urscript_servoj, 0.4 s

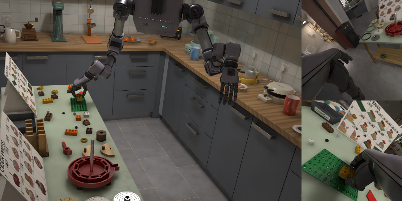R joints -34 12 108 -29 -64 84, 233 -418 887, 0 -1 -100, 41 -91 1, 25, tips 15 27 124, 22 67 125, 5 68 124, -12 43 56, -28 40 51. L joints 31 27 97 27 -90 3, 593 425 1179, 0 0 -100, -100 0 0, 96, tips 15 12 123, 26 -105 124, 5 -106 125, -16 -106 122, -40 -102 103. Torso joints 794. Base. Camera 2024 287 1730, -91 -12 -40, -18 98 10
servoj([-0.5993, 0.2048, 1.8831, -0.5083, -1.1254, 1.4640]) # right
rq_move(188) # right
set_thumb([0.015, 0.027, 0.124]) # right
set_index([0.022, 0.067, 0.125]) # right
set_middle([0.005, 0.068, 0.124]) # right
set_ring([-0.012, 0.043, 0.056]) # right
set_little([-0.028, 0.040, 0.051]) # right
servoj([0.5336, 0.4759, 1.6920, 0.4730, -1.5667, 0.0557]) # left
rq_move(0) # left
set_thumb([0.015, 0.012, 0.123]) # left
set_index([0.026, -0.105, 0.124]) # left
set_middle([0.005, -0.106, 0.125]) # left
set_ring([-0.016, -0.106, 0.122]) # left
set_little([-0.040, -0.102, 0.103]) # left
set_torso([0.794])
set_base([0.000, 0.000, 0.0000])

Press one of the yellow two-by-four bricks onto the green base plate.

servoj([-0.5936, 0.2031, 1.8590, -0.5099, -1.1074, 1.4721]) # right
rq_move(228) # right
set_thumb([0.021, 0.066, 0.106]) # right
set_index([0.020, 0.044, 0.117]) # right
set_middle([0.005, 0.049, 0.116]) # right
set_little([-0.027, 0.040, 0.051]) # right
servoj([0.5335, 0.4754, 1.6923, 0.4721, -1.5666, 0.0555]) # left
set_base([0.000, 0.000, 0.0001])
